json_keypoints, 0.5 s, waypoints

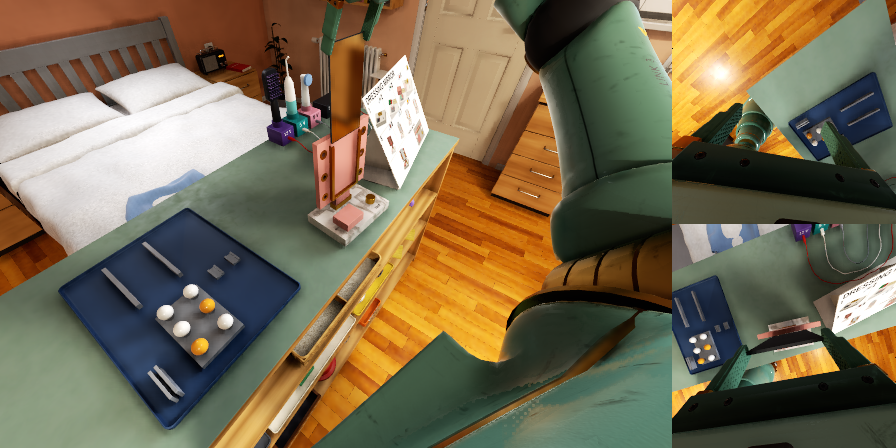R 576 -407 443, 34 6 -94, 21 -98 2, 99. L 371 369 393, 1 0 -100, 87 -50 0, 110. Base. Head -36 47. Camera 116 -47 578, 55 -40 -73, -59 -81 0
{"right": {"points": [535.0, -414.0, 555.1, 563.3, -348.7, 441.6, 588.9, -465.0, 443.6]}, "left": {"points": [369.9, 368.8, 513.4, 427.1, 337.1, 393.6, 314.2, 401.5, 393.2]}, "base": [0.0, 0.0, 0.000], "head": [-0.627, 0.821]}

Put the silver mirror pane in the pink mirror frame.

{"right": {"points": [538.9, -414.4, 445.6, 567.6, -355.1, 331.4, 591.5, -461.5, 334.3]}, "left": {"points": [369.5, 368.9, 513.5, 426.7, 337.1, 393.7, 313.8, 401.6, 393.3]}}
